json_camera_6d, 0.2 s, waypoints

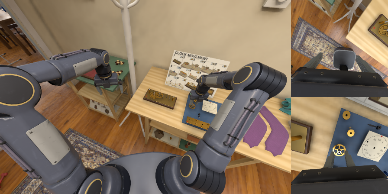R 357 45 812, 0 62 78, 100 -1 0, 32. L -200 -31 646, 0 62 78, 99 -9 7, 110. Base. Camera 736, 0 -62 -78
{"right": {"position": [0.357, 0.045, 0.812], "rotation": [-0.010, -0.781, 0.624, 1.000, -0.010, 0.004], "gripper": 0.032}, "left": {"position": [-0.200, -0.031, 0.646], "rotation": [-0.110, -0.777, 0.620, 0.994, -0.086, 0.069], "gripper": 0.110}, "base": [0.000, 0.000, 0.000]}

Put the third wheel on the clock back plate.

{"right": {"position": [0.358, 0.054, 0.823], "rotation": [-0.010, -0.781, 0.624, 1.000, -0.010, 0.004], "gripper": 0.032}, "left": {"position": [-0.200, -0.032, 0.647], "rotation": [-0.110, -0.778, 0.619, 0.994, -0.087, 0.068], "gripper": 0.110}, "base": [0.000, 0.000, 0.000]}
